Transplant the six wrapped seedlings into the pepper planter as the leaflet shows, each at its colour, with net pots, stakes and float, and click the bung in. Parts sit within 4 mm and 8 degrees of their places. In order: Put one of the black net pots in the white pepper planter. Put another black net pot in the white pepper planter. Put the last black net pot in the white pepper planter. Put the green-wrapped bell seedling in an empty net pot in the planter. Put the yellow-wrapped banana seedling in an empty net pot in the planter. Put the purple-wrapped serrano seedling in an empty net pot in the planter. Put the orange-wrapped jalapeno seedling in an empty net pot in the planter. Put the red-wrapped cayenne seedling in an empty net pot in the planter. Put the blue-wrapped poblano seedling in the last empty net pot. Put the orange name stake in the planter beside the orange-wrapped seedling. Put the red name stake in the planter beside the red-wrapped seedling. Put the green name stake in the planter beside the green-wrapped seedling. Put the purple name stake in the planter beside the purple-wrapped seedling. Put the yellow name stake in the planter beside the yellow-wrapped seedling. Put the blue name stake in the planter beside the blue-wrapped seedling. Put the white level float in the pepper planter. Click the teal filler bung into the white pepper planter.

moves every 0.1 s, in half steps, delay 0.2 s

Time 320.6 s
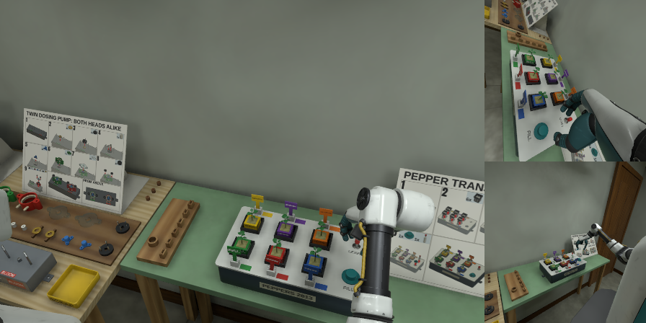C539 R558695411500600500457500590041t515519624i524575626m506574625r490540566l479539560e535673324

hold
hold
hold
hold
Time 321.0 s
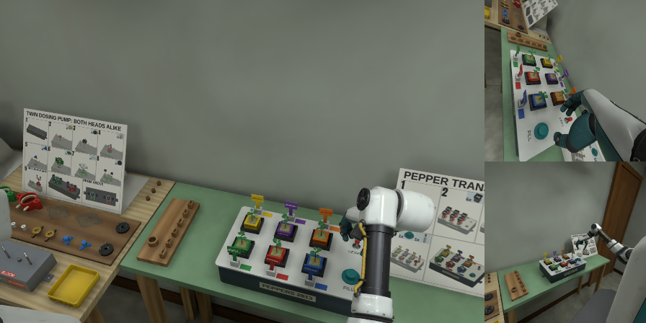C539 R558695411500600500457500590041t515519624i524575626m506574625r490540566l479539560e535673324

hold
hold
hold
hold
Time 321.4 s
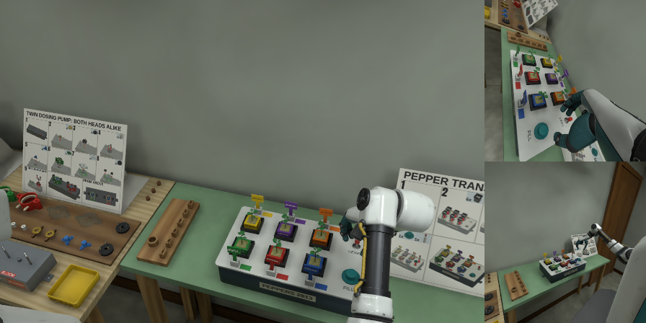C539 R558695411500600500457500590041t515519624i524575626m506574625r490540566l479539560e535673324

done
